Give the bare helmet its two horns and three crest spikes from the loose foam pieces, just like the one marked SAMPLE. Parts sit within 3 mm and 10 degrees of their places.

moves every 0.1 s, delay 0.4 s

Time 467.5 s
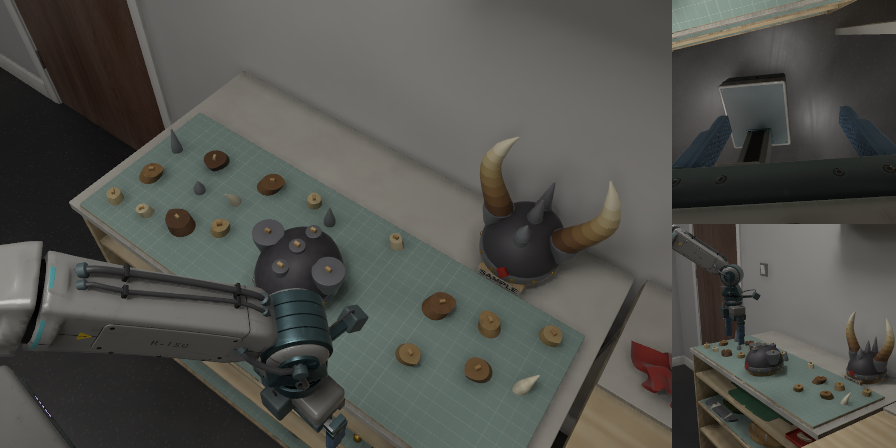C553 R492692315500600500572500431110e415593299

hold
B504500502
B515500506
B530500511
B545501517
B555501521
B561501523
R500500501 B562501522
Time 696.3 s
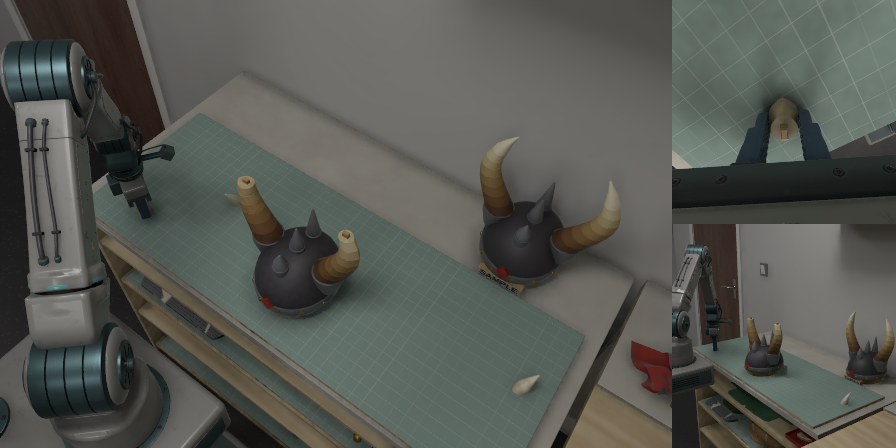C553 R398754448500600500544500410029e411623398

R518470492500480500500
R519470493500480500500
R519470492499480500500
R519470492499480500500
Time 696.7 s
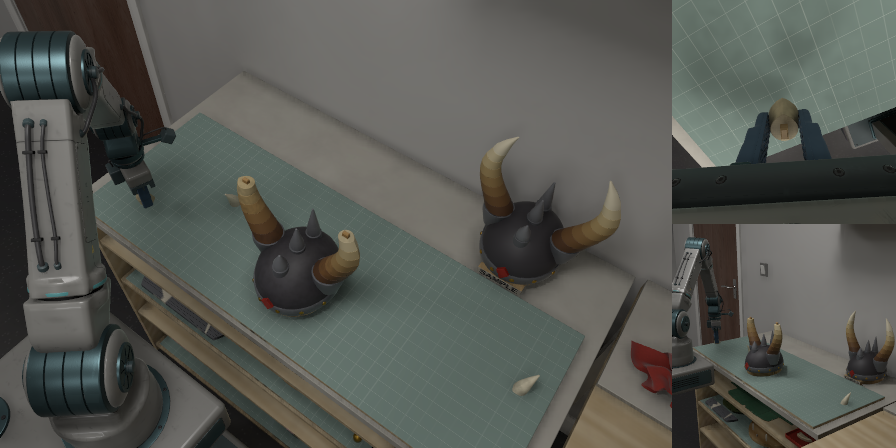C553 R404740446500600500562500422029e416615391

R520470492500480500500
R520470492500480500500
R519470492499480500500
R519471492499480500500
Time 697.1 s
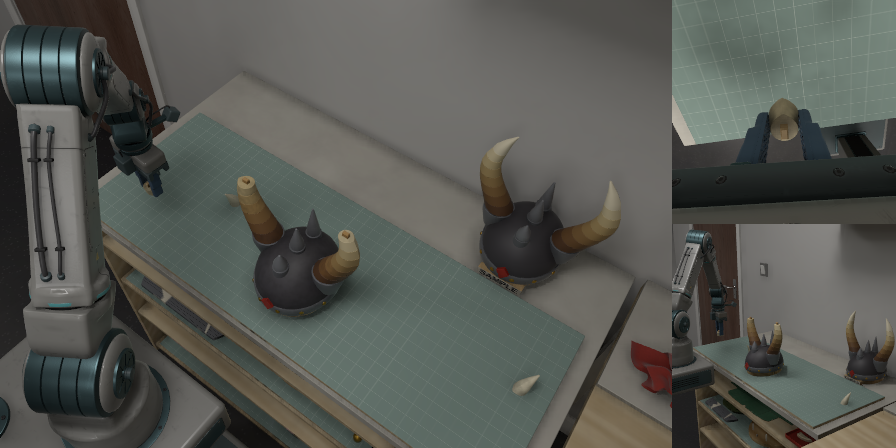C553 R411729443500600500580500440029e424607382

R520471493500480500500
R520471492500480500500
R521471492500480500500
R521472491500480500500
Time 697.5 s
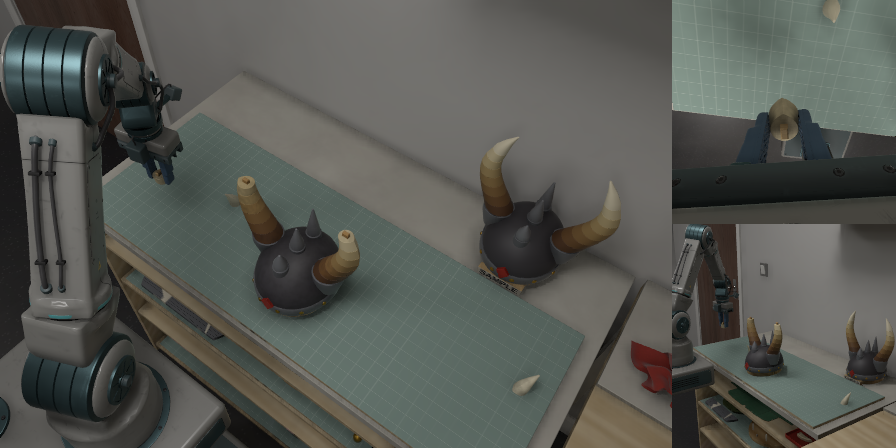C553 R420715439500600500595500469029e429602372

R522473491500480500500
R523474491500480499500
R525476490500479499500
R526478489500479500500
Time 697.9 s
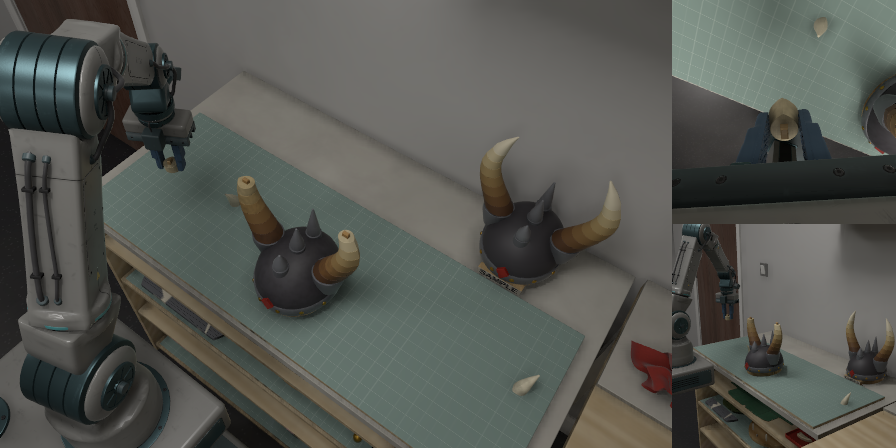C553 R428704436499600500600501494029e432597362

R529481488499480500500
R530484488499480500500
R532490488500480500500
R532494488500480499500
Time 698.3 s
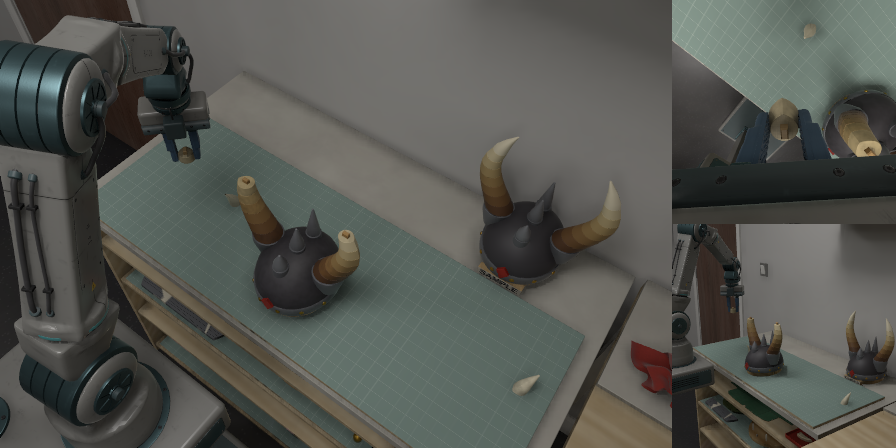C553 R438694432500600501597500524029e433594354

R531500488500480499500
R527505490500480500500
R522509491500480500500
R517510493500480500500
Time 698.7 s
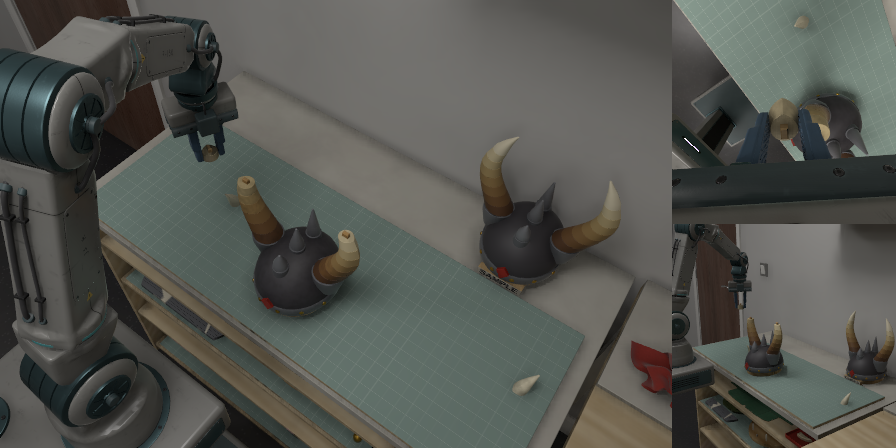C553 R451689427500600500586500551029e434593349

R510510495500484499500
R506509498500488499500
R502505499
R501502500500498500500
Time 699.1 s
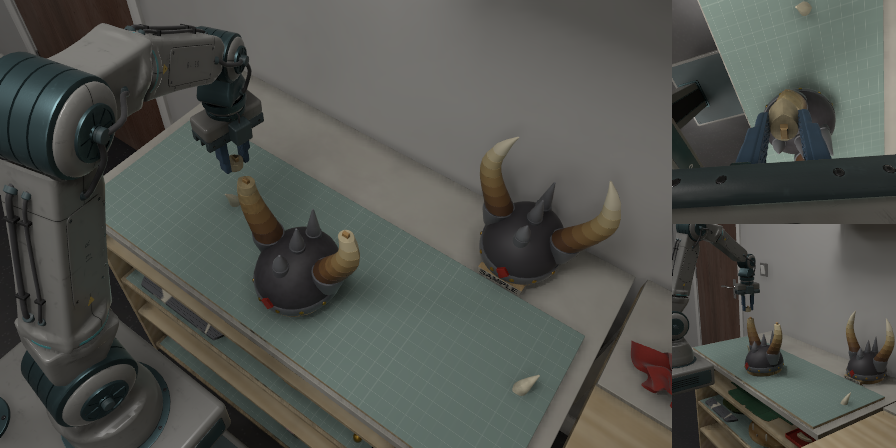C553 R461692423499600500568500573029e437593348

hold
R500500500
hold
R502501498
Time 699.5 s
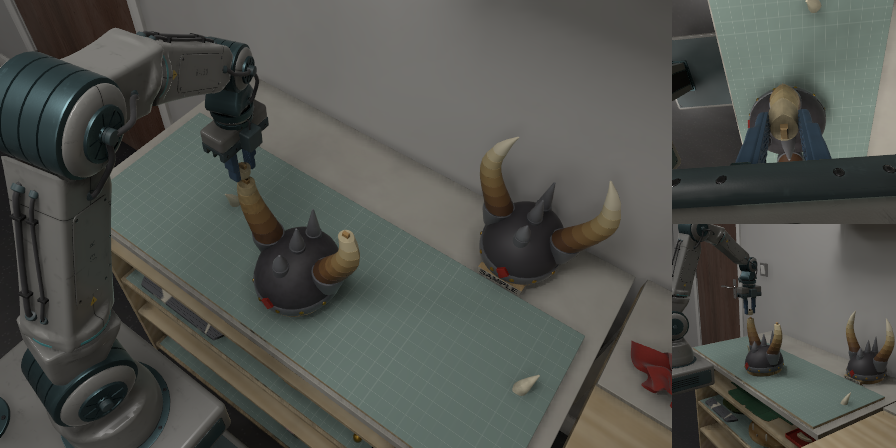C553 R462695423500600500560500580029e439594349

R504502497
R504503497
R502504498500500499500
R501505499
R500505500
R500506500
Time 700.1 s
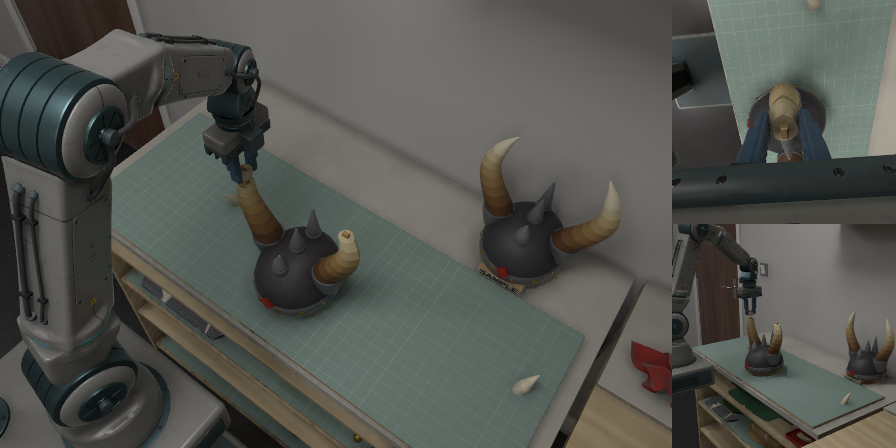C553 R464695422500600500560500580029e439594349

R500506500
R500506500
R501505500
R501505500
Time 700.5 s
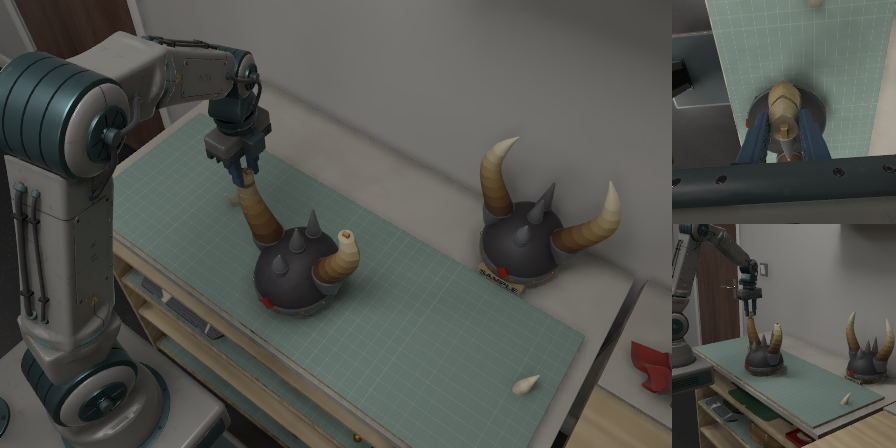C553 R464698422501600500560500580029e439594349

R500506500e506502501
R500500500e500500500
hold
hold
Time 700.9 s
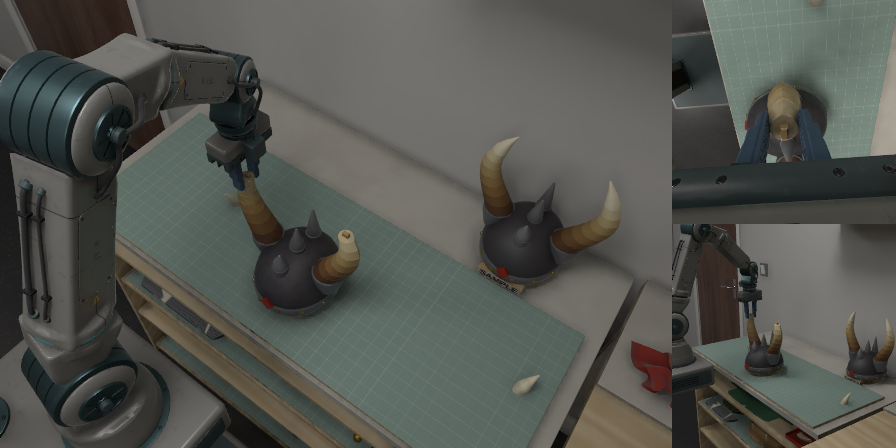C553 R464699422501600500560499580029e440595350

hold
hold
hold
R500501500500500500515
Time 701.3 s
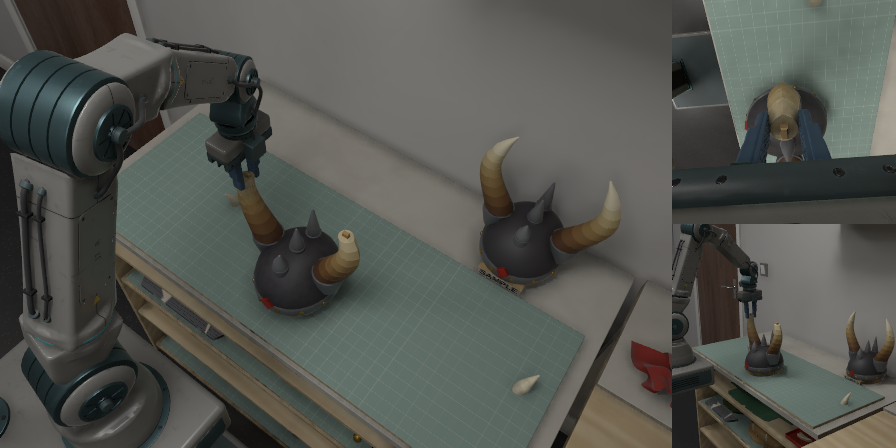C553 R464699422501600500560499580029e440595350

hold
R501500499
R500494501
R498486504
R495482509500502500500
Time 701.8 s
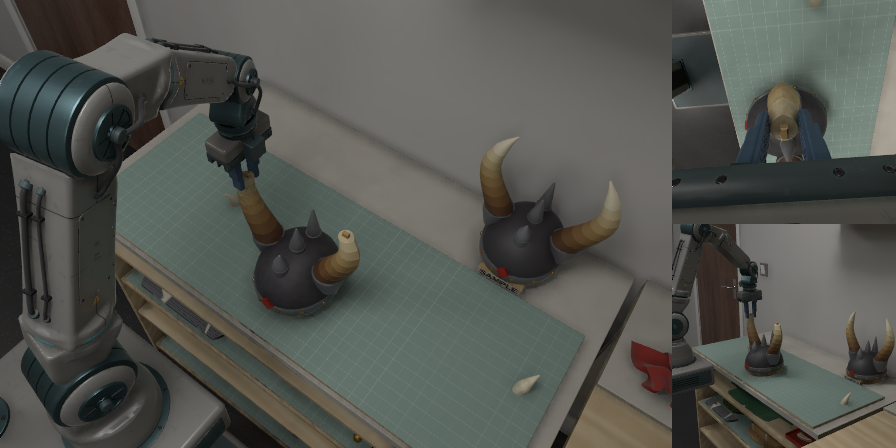C553 R464700422501600500560499580044e440595350

R493484514500504500500
R492490519500509501500
R490496522500515501507
R489502523500518500500
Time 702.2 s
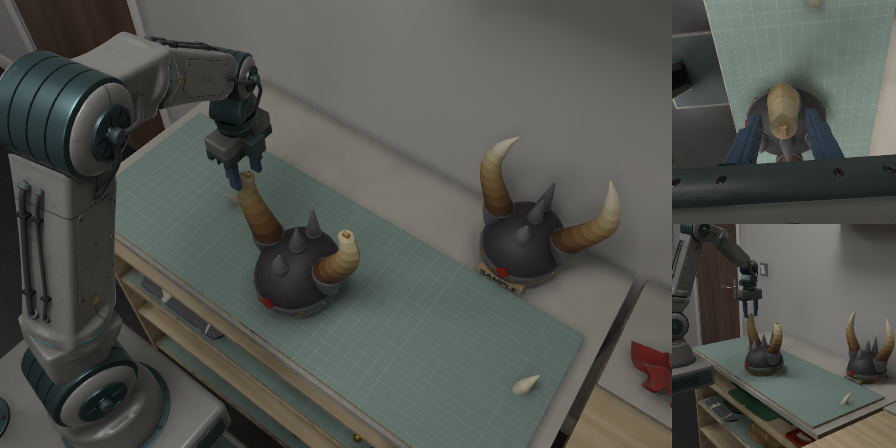C553 R463696423501600500560499580044e439594349

R489508523500519500500
R490513522500520500500
R491519521501520500500
R491523519501519500500
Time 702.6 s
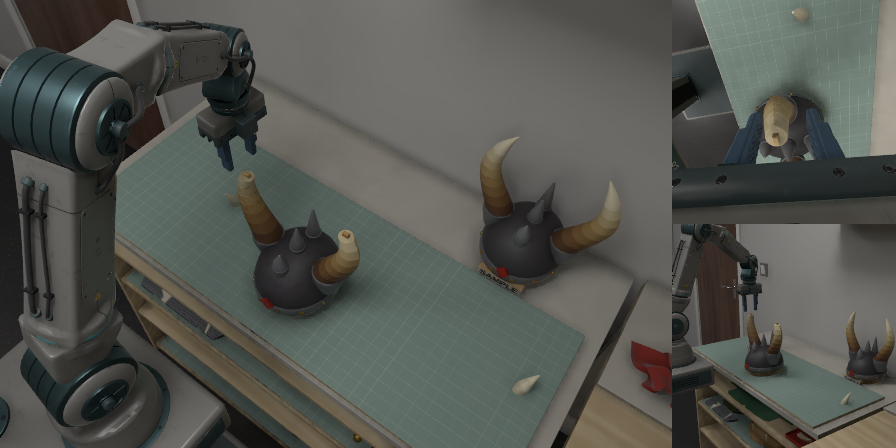C553 R460692431500600500572500569051e440596355

R492525517500519500500
R493525515500520500500
R494527514501520500500
R494527513501520500500
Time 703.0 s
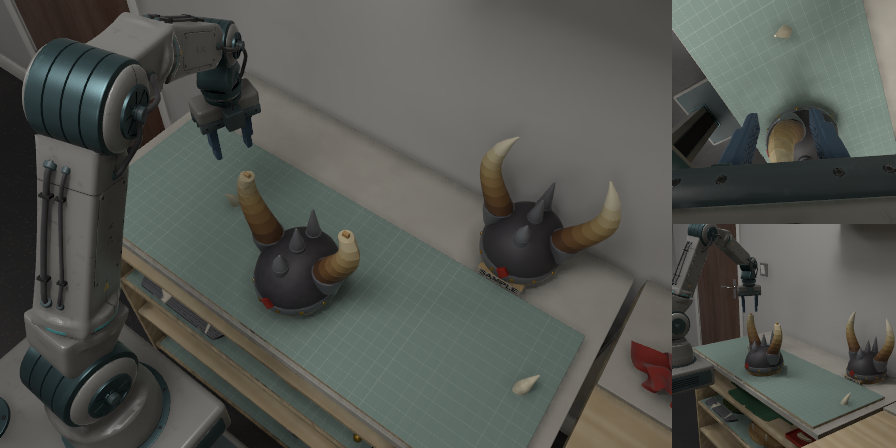C553 R455699440501600500589499546051e442600364

R494528512500519501500
R494528512500519501500
R495528511500520500500
R495528511501520500500
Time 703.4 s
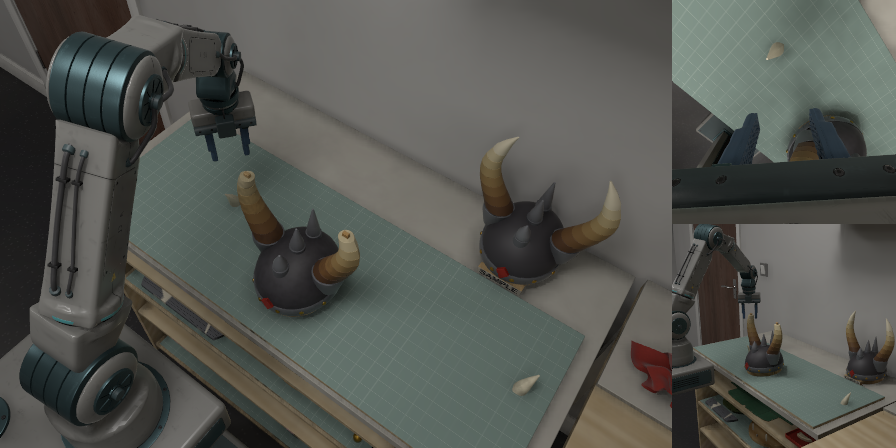C553 R452710446501600500598499519051e442605373

R495529510501519500500
R496529509500519500500
R496528508500520500500
R497525507500520500500
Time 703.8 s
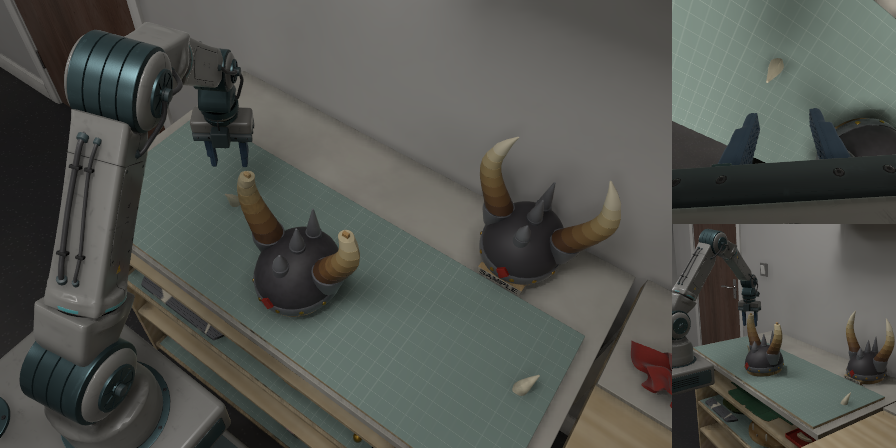C553 R450722451500600499600500491051e442611382

R498523505501519500500
R498520504501519500500
R499517502500520500500
R499513502500517500500
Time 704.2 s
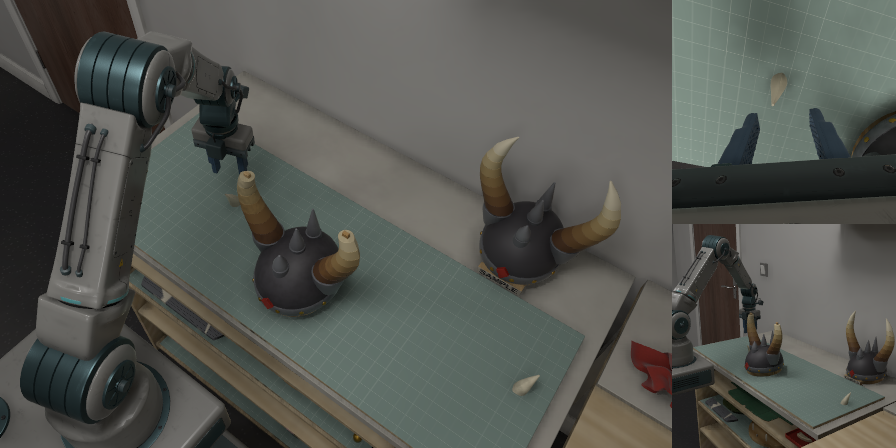C553 R448734455500600500593500463051e440617390

R500510501500513500500
R500506500500508500500
hold
hold
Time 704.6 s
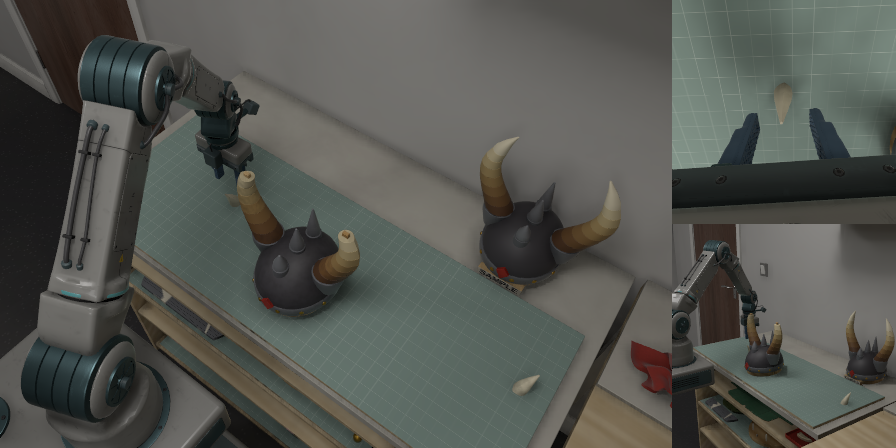C553 R447742456500600500579500439051e437621395

R500502500
R500511501
R500521501
R500521500
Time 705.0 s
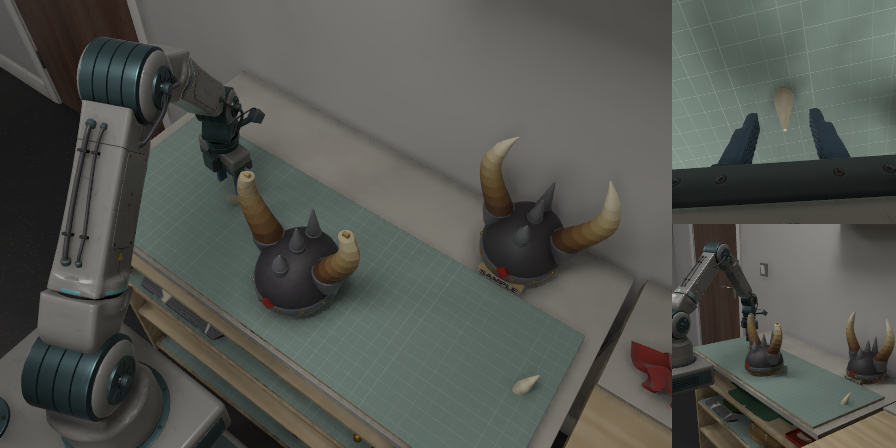C553 R447744456500600500573500431051e437622396

R500514500501500500488
R500513499
R500516500500500500493
R500514500
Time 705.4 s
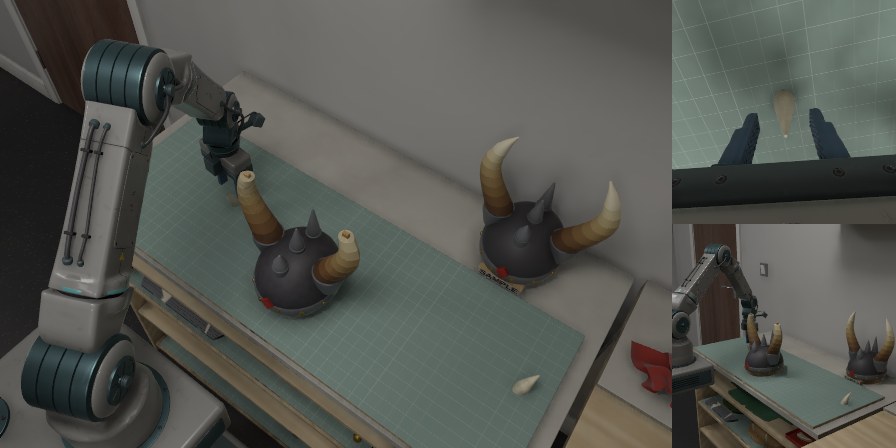C553 R447750457500600500573500431051e437626399

R500508500
hold
hold
R500500500500500500481
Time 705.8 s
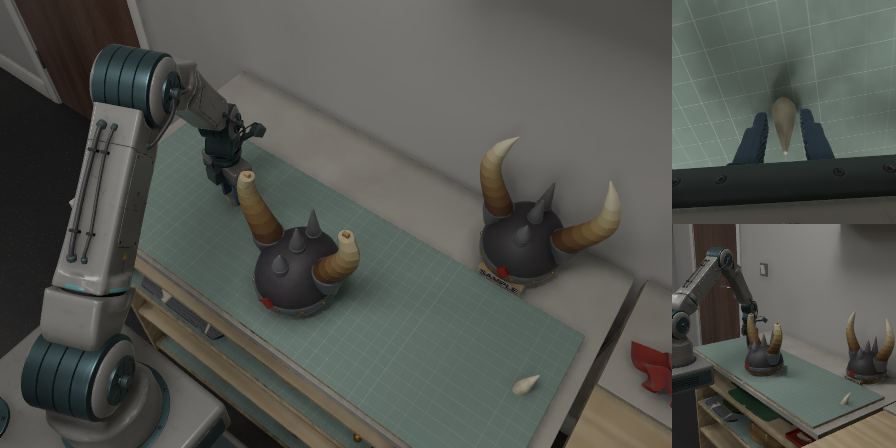C553 R447756457500600500573500431033e438629401

hold
hold
hold
hold
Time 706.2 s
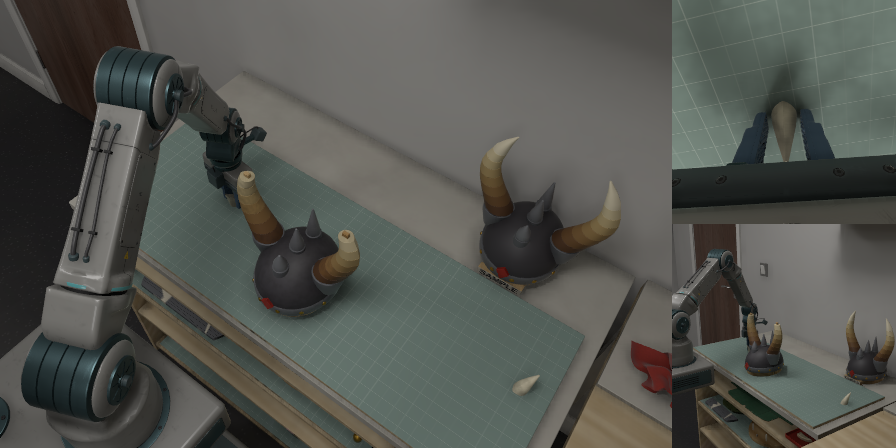C553 R447757457500600500573500431024e438630401

hold
R500491500
R501481499
R502470498
R503465496
R505461495
